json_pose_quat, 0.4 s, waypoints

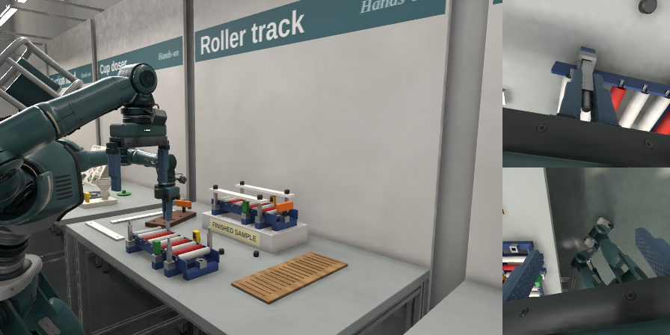R 358 -360 340, 0 0 -100, -73 -68 0, 110. L 408 236 101, 0 1 -100, 50 -86 -1, 11. Base. Camera 415 -1147 468, 22 97 -13, 97 -22 1
{"right": {"position": [0.358, -0.360, 0.340], "rotation": [0.000, 0.917, -0.398, 0.000], "gripper": 0.110}, "left": {"position": [0.408, 0.236, 0.101], "rotation": [0.003, -0.965, -0.261, 0.000], "gripper": 0.011}, "base": [0.000, 0.000, 0.000]}

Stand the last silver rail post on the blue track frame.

{"left": {"position": [0.408, 0.236, 0.091], "gripper": 0.000}}
